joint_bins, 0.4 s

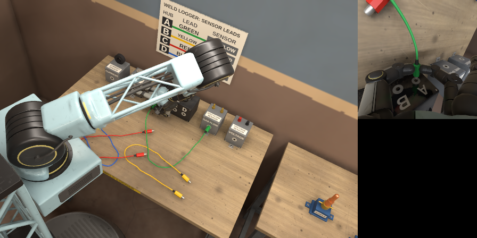R joints 27 70 34 102 0 24 -115, 669 143 43, -7 55 -83, -22 81 55, 8, tips 0 -18 157, 30 125 156, 0 13 159, -30 104 173. Torso joints 716. Base. Camera -102 -538 1227, 53 35 -77, 67 -73 13

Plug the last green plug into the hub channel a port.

130 127 128 132 127 125 128 0 128 128 128 128 128 129 128 128 128 128 129 128 128 128 128 128
